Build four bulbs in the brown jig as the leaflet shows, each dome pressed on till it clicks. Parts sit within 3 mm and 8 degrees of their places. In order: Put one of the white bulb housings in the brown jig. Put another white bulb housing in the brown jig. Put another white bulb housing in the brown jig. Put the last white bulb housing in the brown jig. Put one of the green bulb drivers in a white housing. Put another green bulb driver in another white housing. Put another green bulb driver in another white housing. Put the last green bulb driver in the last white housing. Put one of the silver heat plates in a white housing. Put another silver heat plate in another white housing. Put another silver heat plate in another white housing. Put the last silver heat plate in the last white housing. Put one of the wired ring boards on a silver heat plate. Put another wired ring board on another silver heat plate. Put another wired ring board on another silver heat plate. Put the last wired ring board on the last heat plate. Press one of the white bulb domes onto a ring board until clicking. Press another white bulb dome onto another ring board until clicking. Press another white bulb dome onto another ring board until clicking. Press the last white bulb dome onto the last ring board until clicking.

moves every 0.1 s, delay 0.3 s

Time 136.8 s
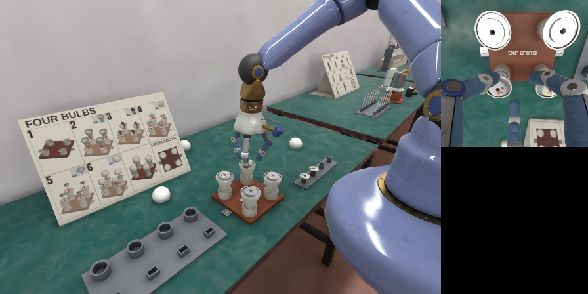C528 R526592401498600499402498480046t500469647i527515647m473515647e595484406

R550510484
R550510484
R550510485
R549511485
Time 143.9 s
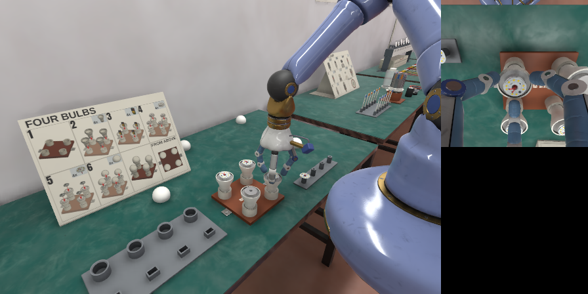C528 R538599392499600499402498480046t500469646i527516646m473516646e598481404

R521487498
R533499498
R541512496
R543520495
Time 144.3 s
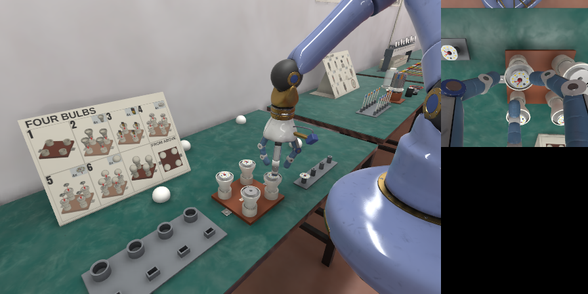C528 R542592395499600499402498480046t500469646i527516646m473516646e606477400

R543522495
R539524496
R535525497
R525523498
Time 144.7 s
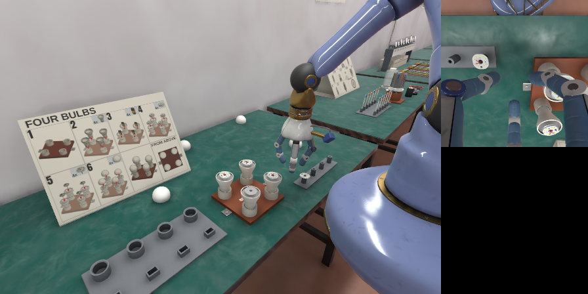C528 R558600404498600498402498480046t500469646i527516646m473516646e618481400

R516519498
R508516499
R503514500
R500508500
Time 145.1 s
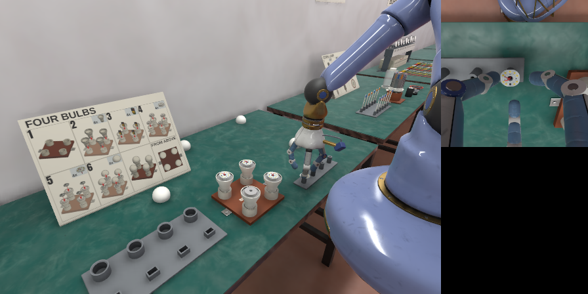C528 R568610410498600498402498480046t500469646i527516646m473516646e624488402

hold
hold
hold
R499499500t500502500i498499500m502499500
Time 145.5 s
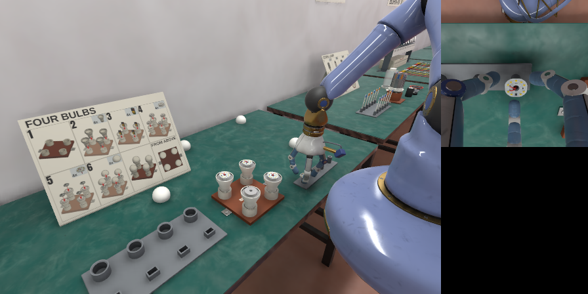C528 R569614411499600499402498480046t500469646i527516646m473516646e624490404

R498499500t500508500i494496500m507496500
Rt500501500i499499500m501499500
Rt500501500i498499500m502499500
R500499500t500503500i497498500m502499500
Rm504498500
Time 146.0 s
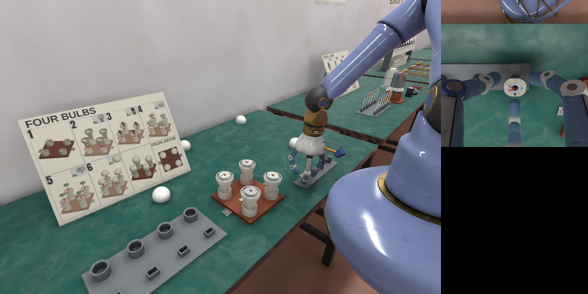C528 R569614410499600499402498480038t500474646i524514646m476514646e624490404

Rt500505500i496498500
Rt500503500i497498500m504498500
Rm502499499
R500499500
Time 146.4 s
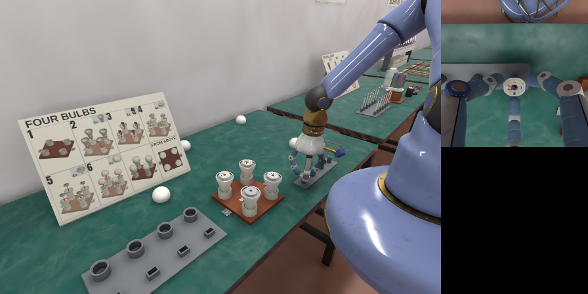C528 R569613410499600499402498480032t500476646i521512646m479512646e624490404

R500494500t500501499i499499499
R499487499
R498482499
R494477500
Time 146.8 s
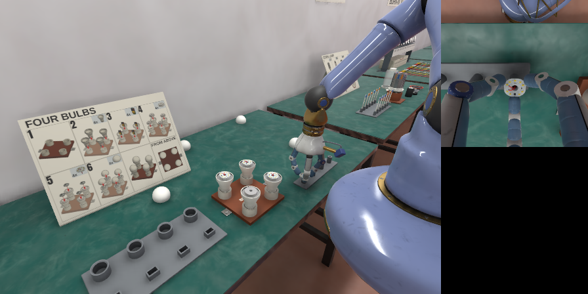C528 R569612411499600499402498480030t500478647i520512647m480512646e624489403

R481472500
R467468500
R457471501e476479509
R451476500m501499500
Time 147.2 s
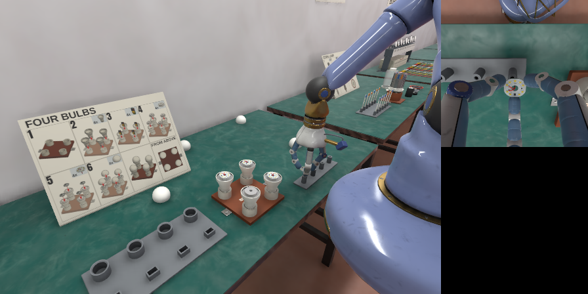C528 R566602408499600499402498480030t500478646i520511646m480512646e623482398

R447482501
R445487501
R445493502
R445498502
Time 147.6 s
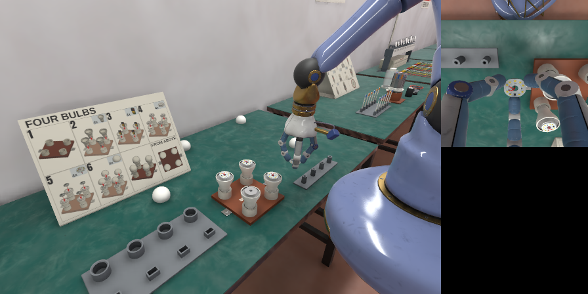C528 R551592397499600500402499480030t500478646i520511646m480512646e610474396

R446502502i498500500
R451506502
R464510501
R477510500
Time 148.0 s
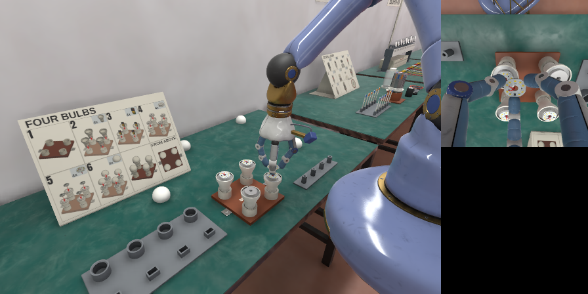C528 R531589383499600499402499480030t500478646i520511646m479512646e590475399

R489506500i499499499
hold
R500500500
hold
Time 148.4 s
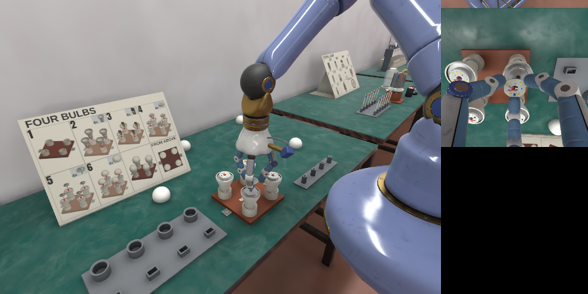C528 R520593375499600499402499480030t500478646i520512647m479512646e578479400

hold
R502503499
R502506497
R501507498
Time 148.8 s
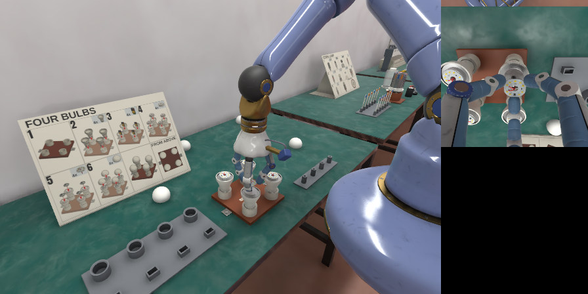C528 R520594375499600499402498480030t500478646i520512646m479512646e578479400

R500507499m502500500
R500508500
R500507500m502500499
R500504500
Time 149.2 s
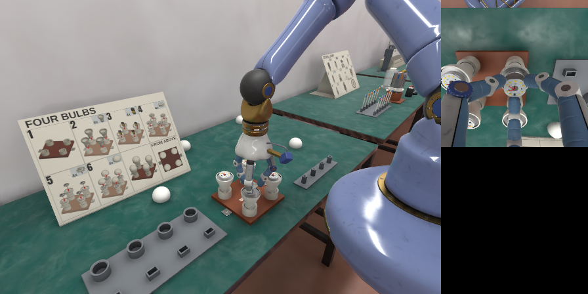C528 R521596374499600499402498480030t500478646i520512646m479512646e577480401

Rm501499499
hold
hold
Ri499500500
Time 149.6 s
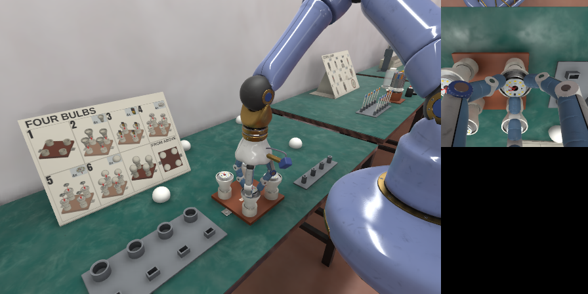C528 R521599375499600499402498480030t500478646i520512646m480512646e576481401

Rt500501500i500500501m500501500
Rt500499500i501501500m499501500
Rt500498500i502501500m498501500
Rt500497500i502501499m498501500
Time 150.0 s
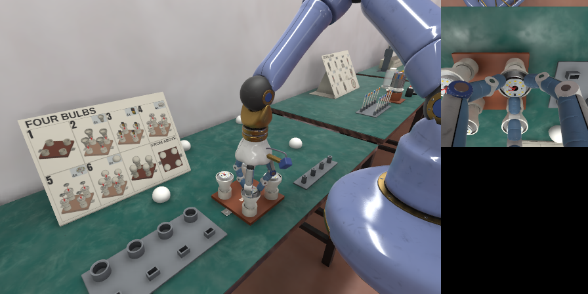C528 R521599375499600499402498480030t500478646i520512646m480512646e576481401

Rt500494500i504502500m496502500
Rt500493500i505503500m496502500
Rm496502500
hold
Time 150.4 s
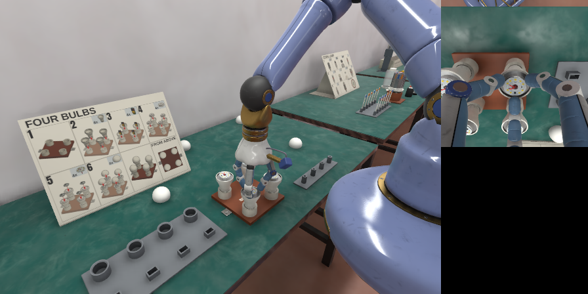C528 R521599375499600499402498480035t500475646i522513646m478513646e576481401

hold
hold
hold
R500491500500499500500t500494500i506503500m494503500
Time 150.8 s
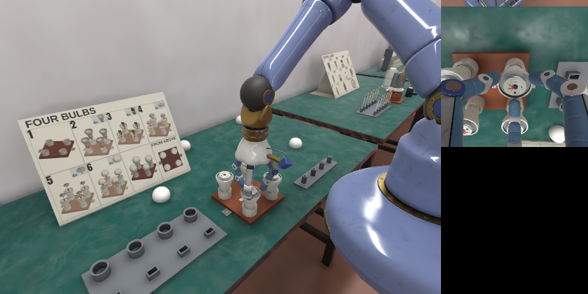C528 R521599375499600499402498480046t500469646i527516646m473516646e576481401

R498482503500497500500t500488500i511506500m490506500
R490481513500494500500t500487500i512506500m489506500
R482485525500490500500
R475494533500487500500
R472502537500485500500i501501500
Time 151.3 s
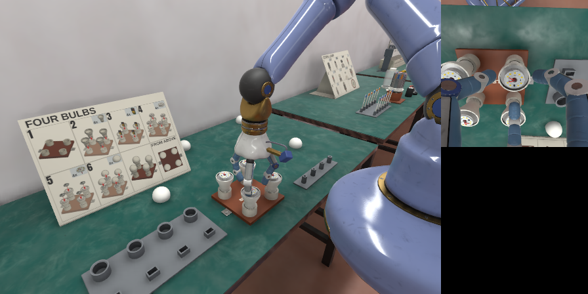C528 R518593375498600499403498475065t500459646i535520646m465520646e578480400

R471506539500483500500
R472507539501483500500
R472507539501483500500
R472507538501483500500
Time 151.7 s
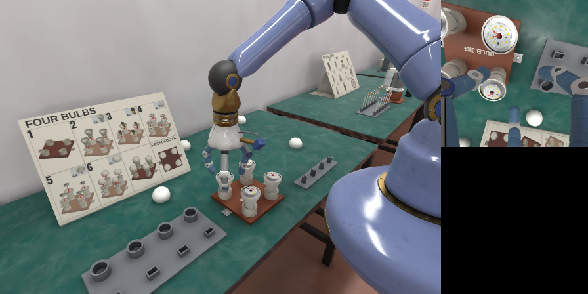C528 R499592381500600498411499454073t500455646i539522646m462522646e567490404

R472508539501483501500
R472509540502483501500
R472509540502483500500
R472511539502484500500
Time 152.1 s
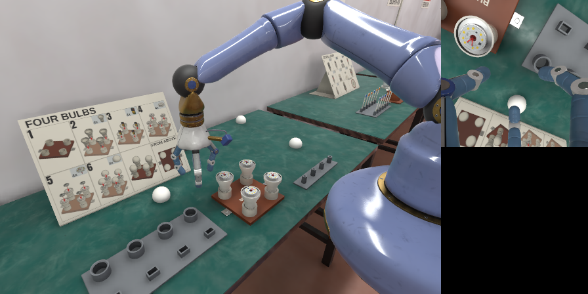C528 R479595387501600497426498432073t500455646i539522646m462522646e553503403

R474516535502485500500
R479521529502487500500
R488522518502492500500
R495519507
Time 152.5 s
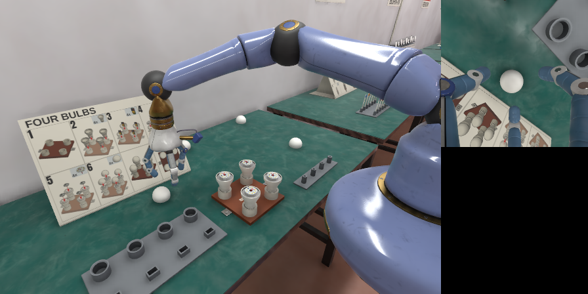C528 R458602394501600497448498415073t500455646i539522646m462522646e538517395

R499511502502499500500
hold
hold
hold
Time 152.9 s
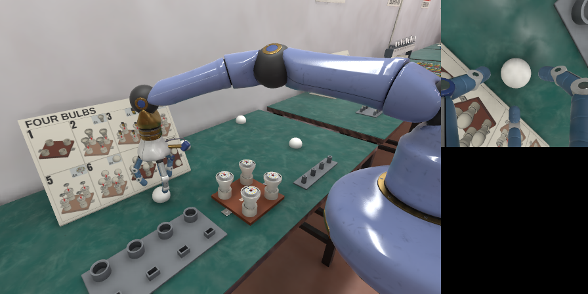C528 R455608395501600498452499412073t500455646i539522646m462522646e532525391

R500506499
R499512498e498502499
R499516498e495502499
R499518498e492501498
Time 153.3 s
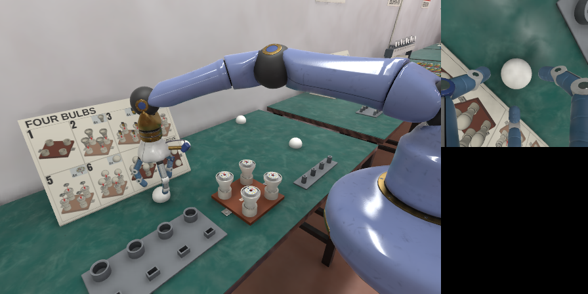C528 R455610395500600498452499412073t500455646i539522646m462522646e532525391

R500517499e494502498
R500513500e494501498
R500507500500500501500
hold
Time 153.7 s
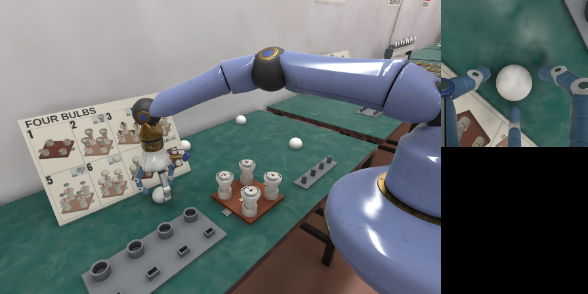C528 R455618394500600498452499412073t500455646i539522646m462522646e530526389

hold
Rt500502500i498499500m502499500
Rt500508500i493496500m507496500
Rt500512500i490494500m510494500
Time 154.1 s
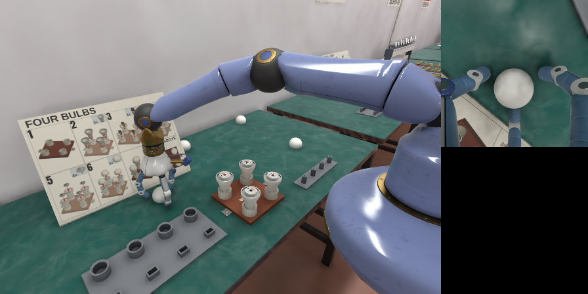C528 R455619394500600498452498412073t500455646i539522646m462522646e530526388

Rt500512500i490494500m510494500
hold
Rt500503499i495497499m505497499
Rt500507497i489494496m511494496
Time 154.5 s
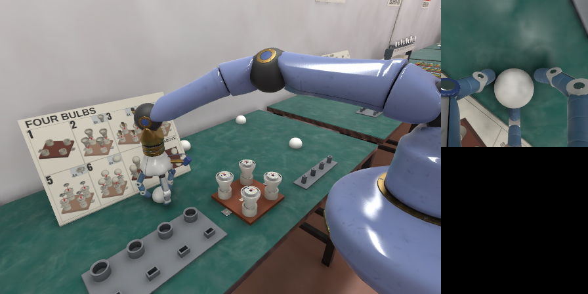C528 R455619394500600498452498412053t500466646i530517646m470517646e530526388

Rt500512495i483491493m517491493
R500499499t500512496i484491494m516491494
R503492496
R507483490m514491495
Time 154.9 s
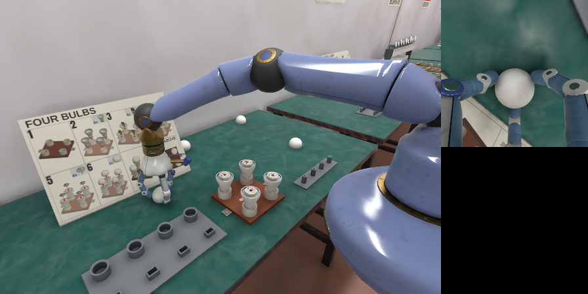C528 R455619394500600498452498412049t500468646i528516646m472516646e530526388

R513476479
R518472471
R522472465
R524473462
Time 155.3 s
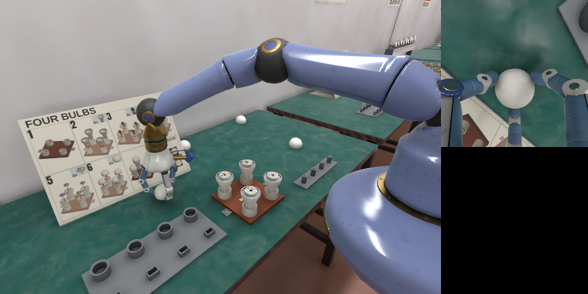C528 R460613392499600498452498412048t500468645i528516646m472516646e535517392

R526475461e528459487
R527476461
R528479459
R529482459
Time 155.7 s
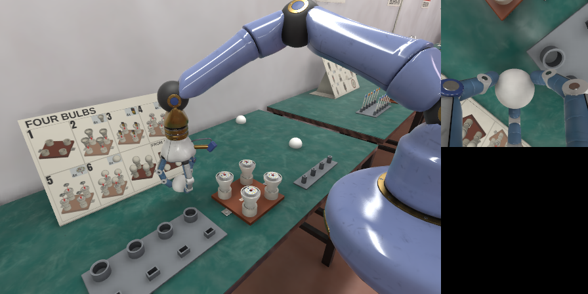C528 R480599385499600499452498412048t500468645i528516646m472516646e549498397

R531487460
R533492461
R533497462
R532501465e516480480
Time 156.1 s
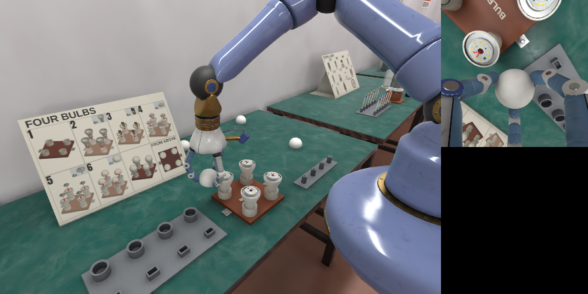C528 R499593379499600499452498412048t500468645i528516646m472516646e564483397

R524502474e511485485
R516502483e507493491
R508502491
hold
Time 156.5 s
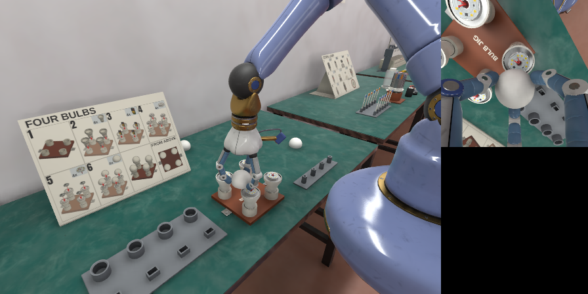C528 R518593375499600499452498412048t500468645i528516646m472516646e575474395

R500500500
hold
hold
R500504500
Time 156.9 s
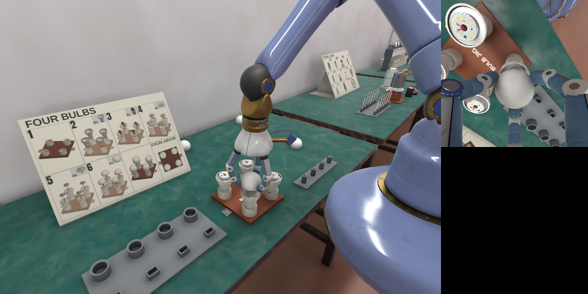C528 R521593375500600498452498412048t500468645i528516646m472516646e576473395

R500509500
R500511501
R499510501
R500508500
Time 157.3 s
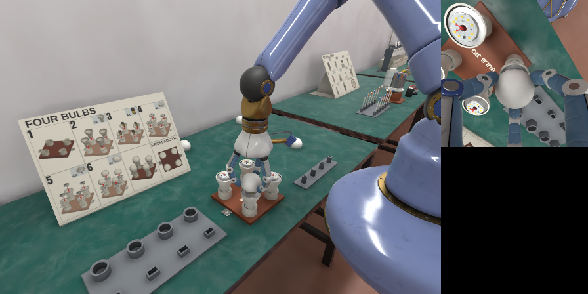C528 R521595375500600498452498412048t500468645i528516646m472516646e575474395

R500506499
R500505500i485493494m514490494
R500504500
R500503500
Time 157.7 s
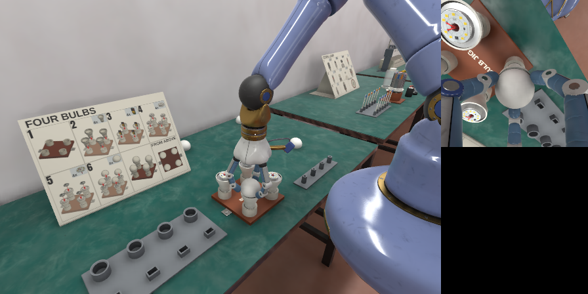C528 R521599375500600498452498412048t500468645i528516646m472516646e573477397

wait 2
Rt500505499i493496498m507495498
R500501500t500501500i500499500m501500500
Rt500499500i501500500m499500500
R499500500t500499500i501501500m499501500
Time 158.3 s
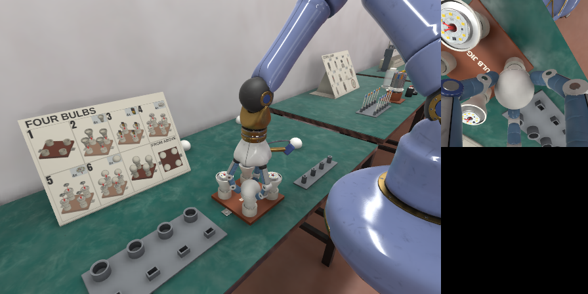C528 R521600375500600498452498412050t500467646i529516645m471516646e572477397

R499498500t500498500i501501500m499501500
R500495500t500498500i502501500m498501500
R501487500t500491500i508505500m492505500
R502478500t500491501i508505501m492505501
R507470503
R516466508
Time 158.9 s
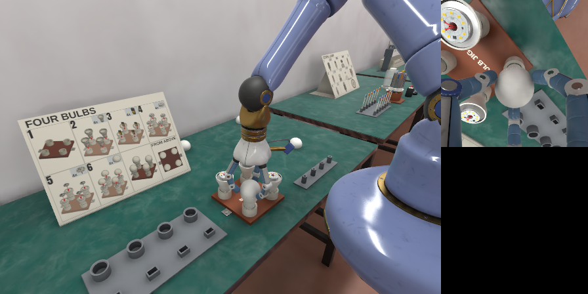C528 R521598375500600498452498412055t500464646i531517646m469517646e574475396

R530474513t500498500
R541487517i501501500m499501500
R547498519
R548504520e525506488
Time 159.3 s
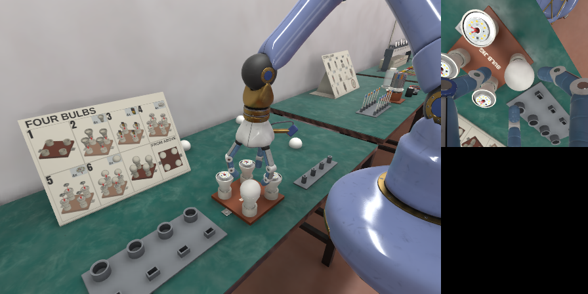C528 R524585380499600498452498412072t500456647i538522647m462521647e587469393

R548508520
R547511520
R548512520
R548512520
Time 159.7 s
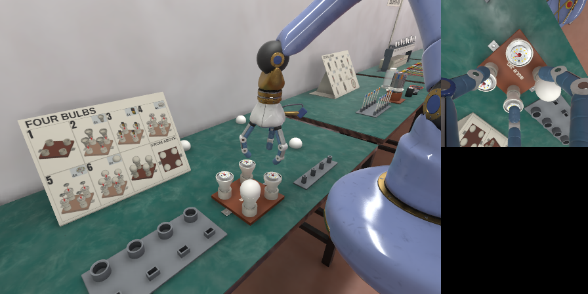C528 R535584399499600497452498412074t500455647i539522646m461522647e601472396

R547512520
R546512519
R546511520
R547511520
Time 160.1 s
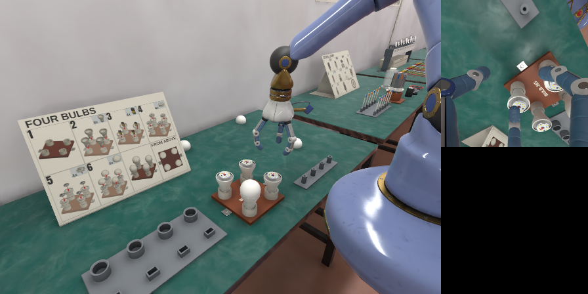C528 R547590419500600497452497412074t500455647i539522646m461522647e611480401

R547512521e512518501
R547513521
R545512521
R546511521
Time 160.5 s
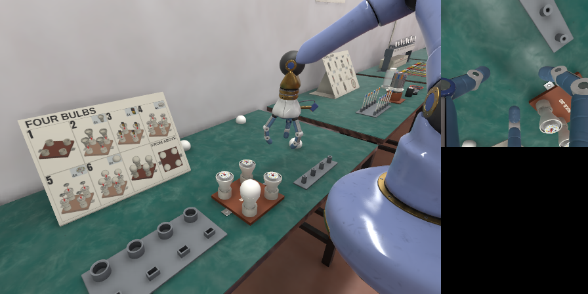C528 R558595439500600497452497412074t500455647i539522646m461522647e617489405

R546511521
R545512520
R544513519
R540513518
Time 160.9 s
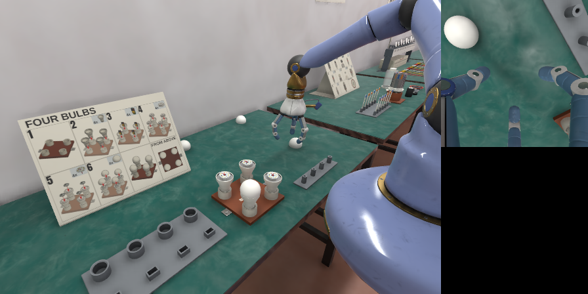C528 R569600458500600497452497412074t500455647i539522646m461522647e620501410

R529513514
R517511509
R507506504
hold
